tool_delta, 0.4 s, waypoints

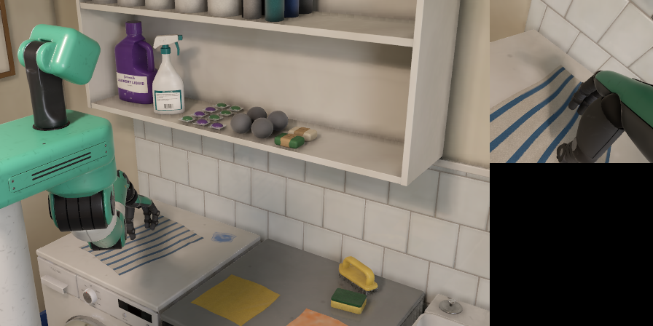R -388 1066 1984, 0 100 -1, 52 1 85, 70, tips 21 13 153, 30 103 155, 6 103 154. Camera 1124, -1 38 93, 100 1 0

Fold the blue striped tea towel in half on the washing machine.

R501503539499500500501t500500500i500500500m500500500
